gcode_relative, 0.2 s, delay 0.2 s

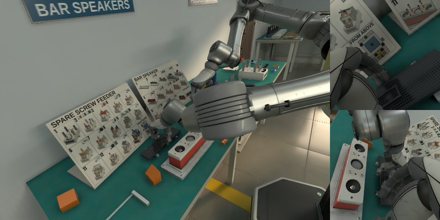R 564 52 181, 0 0 -100, 58 81 0, 34, tips 14 26 134, 26 75 136, 7 75 135, -11 43 72. L 720 209 27, 0 0 -100, -98 22 0, 63, tips 12 -11 134, 25 -90 135, 7 -91 135, -11 -43 70. Base. Camera 354 772 565, 44 -75 -49, -89 -45 -11

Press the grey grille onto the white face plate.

T1 G91 G1 X0.0 Y0.0 Z0.0 A0.0 B0.0 C0.0 S33.9
T2 G91 G1 X-0.3 Y0.0 Z-1.6 A0.0 B0.0 C0.0 S65.1
T2 M100 (thumb) 0.1 -1.1 0.0
T2 M100 (index) 0.0 1.1 0.0
